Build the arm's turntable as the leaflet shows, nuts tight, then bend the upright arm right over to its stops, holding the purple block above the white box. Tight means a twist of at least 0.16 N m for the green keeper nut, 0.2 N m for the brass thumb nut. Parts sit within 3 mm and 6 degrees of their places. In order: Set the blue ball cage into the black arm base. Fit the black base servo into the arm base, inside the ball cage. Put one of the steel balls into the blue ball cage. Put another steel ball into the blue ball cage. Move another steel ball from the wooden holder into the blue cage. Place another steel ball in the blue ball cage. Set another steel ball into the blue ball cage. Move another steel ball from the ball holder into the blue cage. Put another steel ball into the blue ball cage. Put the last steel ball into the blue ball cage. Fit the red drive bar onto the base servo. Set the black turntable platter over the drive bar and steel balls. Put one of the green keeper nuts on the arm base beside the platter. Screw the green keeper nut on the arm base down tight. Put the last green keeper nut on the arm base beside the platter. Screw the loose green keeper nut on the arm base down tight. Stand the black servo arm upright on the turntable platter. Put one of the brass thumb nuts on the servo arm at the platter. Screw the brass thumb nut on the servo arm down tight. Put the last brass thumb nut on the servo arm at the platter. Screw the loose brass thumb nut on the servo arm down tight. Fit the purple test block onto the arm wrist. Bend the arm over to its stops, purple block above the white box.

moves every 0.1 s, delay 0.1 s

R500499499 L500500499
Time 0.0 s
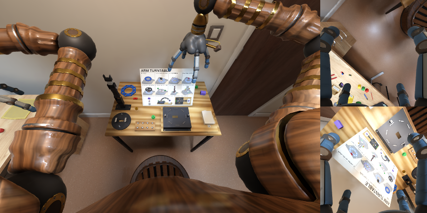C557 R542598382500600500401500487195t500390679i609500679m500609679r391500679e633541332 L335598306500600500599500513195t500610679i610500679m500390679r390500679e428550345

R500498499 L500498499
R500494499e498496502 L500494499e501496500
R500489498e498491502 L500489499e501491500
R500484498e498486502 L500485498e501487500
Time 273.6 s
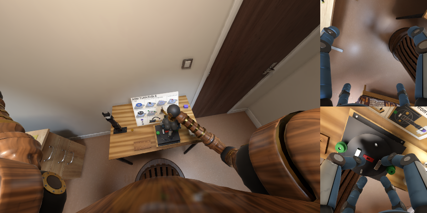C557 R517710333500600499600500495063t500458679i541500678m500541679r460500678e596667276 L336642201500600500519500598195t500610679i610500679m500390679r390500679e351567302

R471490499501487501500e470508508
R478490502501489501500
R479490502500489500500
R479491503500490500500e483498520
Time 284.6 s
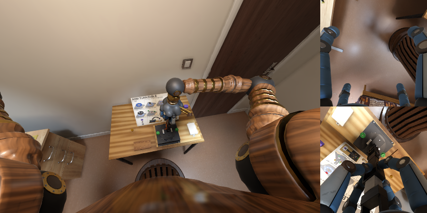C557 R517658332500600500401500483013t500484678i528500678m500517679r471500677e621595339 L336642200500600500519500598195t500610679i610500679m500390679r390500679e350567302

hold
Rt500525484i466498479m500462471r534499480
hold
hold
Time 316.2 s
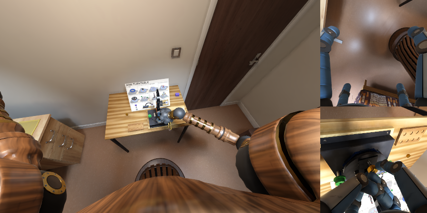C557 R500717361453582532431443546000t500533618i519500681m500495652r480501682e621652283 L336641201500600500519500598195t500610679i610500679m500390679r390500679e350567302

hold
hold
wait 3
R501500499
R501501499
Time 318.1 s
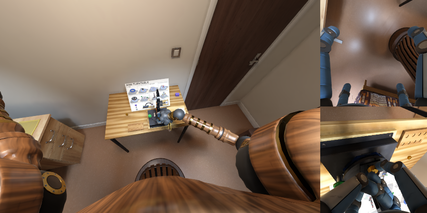C557 R500721361453582534434442548000t500533618i519501681m500495652r480502682e620653280 L336641201500600500519500598195t500610679i610500679m500390679r390500679e350567302

R498500497500526500500
R497500497500533500500
R496500497500537499500
R496499498500539499500e446526478
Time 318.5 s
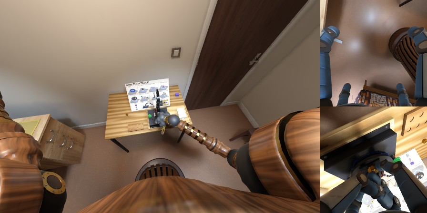C557 R499721361472582550462442572000t500534617i519500681m500494652r480502682e604666265 L336642201500600500519500598195t500610679i610500679m500390679r390500679e350567302

R496499499500541499500e450518498
R496500499500541499500e451513512
R496500499500539499500e448512513
R497499500501537499500e442512506
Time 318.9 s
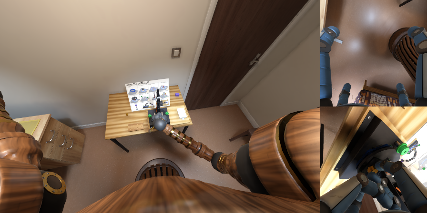C557 R499721361501582557503443582000t500533618i519500681m500495652r480502682e589671265 L336642201500600500519500598195t500610679i610500679m500390679r390500679e351567303

R497499500501532499500e444509497
R498500499500524499500
R499500499500518500500e454505483
R500500499501516500500
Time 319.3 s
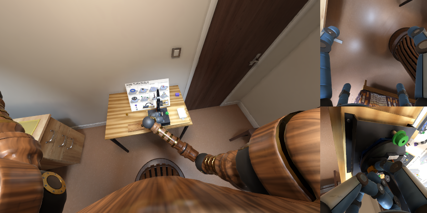C557 R498720361525582551536443574000t500534617i518499681m500495652r479502682e567675265 L336642201500600500519500598195t500610679i610500679m500390679r390500679e351567302

R500500499501516499500
R500500499500516499500e434495467
R499500499500516500500
R499500499501512500500
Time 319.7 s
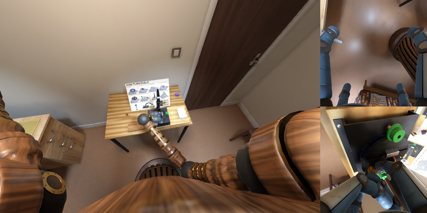C557 R498721361536582543553443563000t500533618i518500681m500495652r479502682e544675254 L336641201500600500519500598195t500610679i610500679m500390679r390500679e351567302

hold
R502499500501501499500
hold
hold
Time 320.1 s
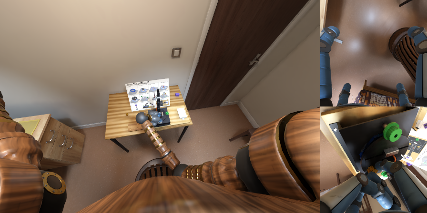C557 R498720361540582541557443558000t500534617i518500681m500494652r479502682e534673250 L336641201500600500519500598195t500610679i610500679m500390679r390500679e351567303

R501500499i507500500r493500500
hold
Rr493501500
Ri507501500r494500500
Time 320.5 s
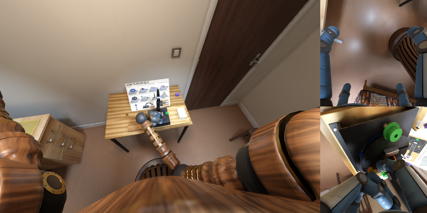C557 R498721361540582541557442558000t500533617i523499680m500494652r474502682e534673250 L336642201500600500519500598195t500610679i610500679m500390679r390500679e351567303

Rt500500502r497499499
Ri504500499r498498499
Ri502500499r499498498
Rt500501503m500492494
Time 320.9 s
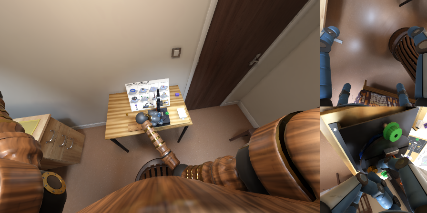C557 R498721361540582541557442558000t500533617i529500680m500494652r471501681e534673250 L336641201500600500519500598195t500610679i610500679m500390679r390500679e351567303

Rm500492494
Rt500501504
Rt500501505m500492493
hold
R501500499500499500500
R502500498500494500500t500501502
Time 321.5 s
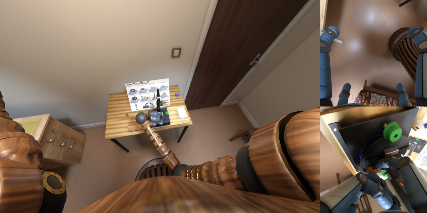C557 R498721361540582541557442558000t500533618i529500679m500494652r470500679e534673250 L336641201500600500519500598195t500610679i610500679m500390679r390500679e351567303

R503500497500489500500
R503499499500486501500
R503499499500485501500e555504530
R504499499500484500500t500501503
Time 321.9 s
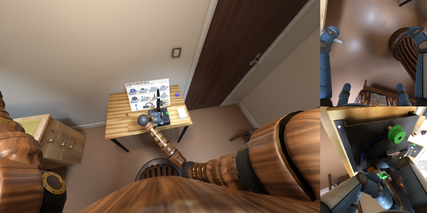C557 R498720362533581548547442567000t500533617i529500679m500494652r470500679e555675260 L336641201500600500519500598195t500610679i610500679m500390679r390500679e351567303

R505500498499483500500t500501504e548497524
R503500498498482501500t500501505e539496515
R503500497499483501500e534496508
R503500497499482500500e531496503
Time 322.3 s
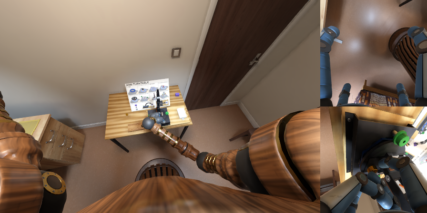C557 R499721361520581555528442577000t500533617i529500679m500494652r470500679e575674268 L336641201500600500519500598195t500610679i610500679m500390679r390500679e351567302

R504499498499476500500t500501502e537493500
R506500499499469501500e551487506
R507500499499465501500e555484506
R507500500500462501500t500501503e552482503
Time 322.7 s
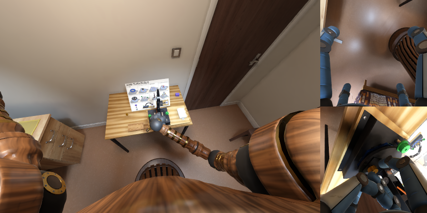C557 R499721361498582558495442582000t500533617i529500679m500494652r470500679e595669270 L336642201500600500519500598195t500610679i610500679m500390679r390500679e351567303

R506500500500460501500e553476513
R505500500499461501500t500501504e553468529
R504499502499464501500t500501505
R504499503500466501500
